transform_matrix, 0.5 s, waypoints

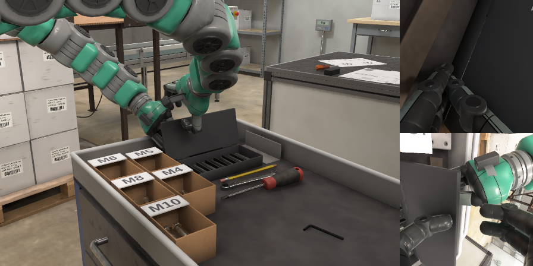R 749 134 936, 10 77 -64, -14 64 75, 31, tips 0 -25 129, 12 23 131, -12 23 131. L 760 117 852, 38 -71 -59, 34 -49 80, 0, tips 0 -23 143, 12 -26 158, -12 -24 158. Camera 249 -690 1224, 53 78 -33, 83 -56 0
right matrix: -0.984 -0.144 0.100 0.749 -0.016 0.643 0.766 0.134 -0.175 0.752 -0.635 0.936; gripper: 0.031; thumb: 0.000 -0.025 0.129; index: 0.012 0.023 0.131; middle: -0.012 0.023 0.131
left matrix: 0.862 0.339 0.378 0.760 0.504 -0.488 -0.712 0.117 -0.057 0.804 -0.591 0.852; gripper: 0.000; thumb: 0.000 -0.023 0.143; index: 0.012 -0.026 0.158; middle: -0.012 -0.024 0.158

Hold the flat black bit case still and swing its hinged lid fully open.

right matrix: -0.984 -0.145 0.102 0.749 -0.015 0.642 0.766 0.138 -0.177 0.753 -0.634 0.935; gripper: 0.030; thumb: 0.000 -0.024 0.129
left matrix: 0.862 0.339 0.378 0.760 0.504 -0.487 -0.713 0.117 -0.058 0.805 -0.590 0.851; thumb: 0.000 -0.037 0.133; index: 0.012 -0.015 0.157; middle: -0.012 -0.012 0.156
